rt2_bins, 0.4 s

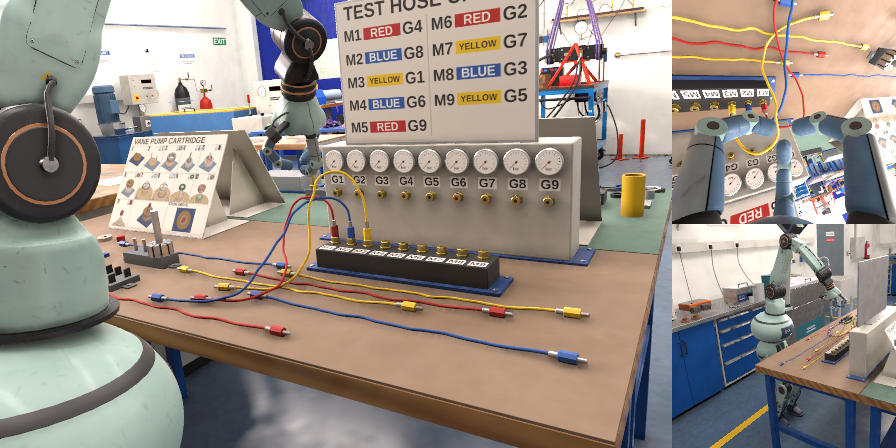R 484 32 1029, 27 32 -91, 32 86 40, 21, tips 0 -18 132, 16 10 133, -16 10 133. Base. Camera -315 -592 1179, 80 55 -25, 55 -83 -9

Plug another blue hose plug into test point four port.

0 145 177 123 82 148 147 218 128 128 128 128 128 128 128 128 128 128 128 128
